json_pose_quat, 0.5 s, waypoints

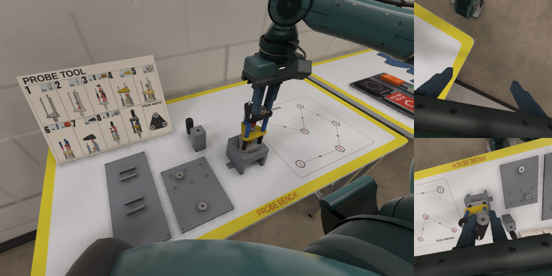R 380 -314 1080, 0 1 -100, 1 100 1, 25. L 278 360 967, 0 -1 -100, -29 96 -1, 110. Base. Head -26 46. Camera 102 -35 1355, 63 -30 -72, -43 -90 0
{"right": {"position": [0.380, -0.314, 1.080], "rotation": [0.001, -0.004, -1.000, -0.004], "gripper": 0.025}, "left": {"position": [0.278, 0.360, 0.967], "rotation": [0.000, 0.147, -0.989, 0.003], "gripper": 0.110}, "base": [0.000, 0.000, 0.000], "head": [-0.450, 0.798]}

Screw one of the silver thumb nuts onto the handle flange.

{"right": {"position": [0.409, -0.372, 1.064], "rotation": [0.000, -0.004, -1.000, -0.002], "gripper": 0.000}, "left": {"position": [0.278, 0.361, 0.967]}}
